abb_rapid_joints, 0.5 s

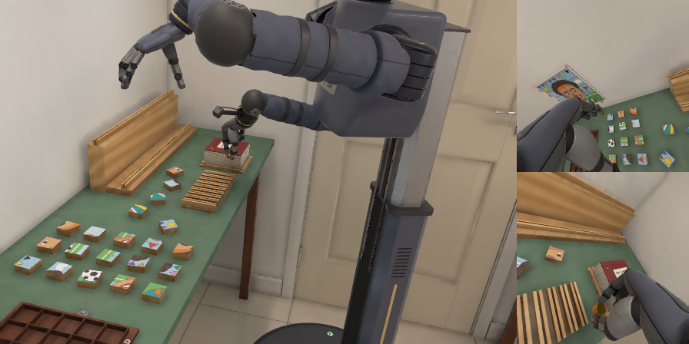R joints -27 19 -1 135 -19 -100 77, 291 -356 877, 0 1 -100, 32 -95 -1, 8, tips 15 30 124, 16 61 125, 7 45 63, -10 43 56, -22 41 51. L joints 99 16 -85 106 64 -94 88, 508 -30 1183, 0 0 -100, -100 0 0, 96, tips 15 12 123, 21 -106 124, 4 -106 125, -13 -107 122, -28 -104 102. Torso joints 795. Base. Camera 466 1025 1470, -17 -89 -42, -98 15 8
T_ROB_R: MoveAbsJ [-26.8,19.4,-0.8,134.8,-19.5,-99.9,77.4], vmax, fine, tool0;
T_ROB_R: g_MoveTo 8.3;
T_ROB_R: Set_thumb [15.4,29.9,123.6];
T_ROB_R: Set_index [16.0,61.3,124.7];
T_ROB_R: Set_middle [6.7,44.9,62.7];
T_ROB_R: Set_ring [-10.0,42.9,55.9];
T_ROB_R: Set_little [-21.8,41.3,50.9];
T_ROB_L: MoveAbsJ [99.4,15.6,-85.2,105.7,63.6,-94.2,88.0], vmax, fine, tool0;
T_ROB_L: g_MoveTo 96.0;
T_ROB_L: Set_thumb [15.0,12.0,123.1];
T_ROB_L: Set_index [21.1,-105.6,124.2];
T_ROB_L: Set_middle [4.0,-106.2,125.3];
T_ROB_L: Set_ring [-12.6,-106.9,121.5];
T_ROB_L: Set_little [-28.2,-104.4,102.2];
Set_torso [794.8];
Set_base [0.0,0.0,0.0];

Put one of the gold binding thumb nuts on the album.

T_ROB_R: MoveAbsJ [-36.8,25.0,16.5,133.2,-5.6,-89.2,74.6], vmax, fine, tool0;
T_ROB_R: g_MoveTo 0.0;
T_ROB_R: Set_thumb [16.9,40.8,120.7];
T_ROB_R: Set_index [17.3,51.8,121.6];
T_ROB_R: Set_middle [6.7,44.9,62.6];
T_ROB_R: Set_ring [-10.1,43.2,55.8];
T_ROB_R: Set_little [-21.0,40.5,51.4];
T_ROB_L: MoveAbsJ [99.4,15.7,-85.2,105.7,63.6,-94.2,87.9], vmax, fine, tool0;
Set_base [0.0,-0.1,0.0];
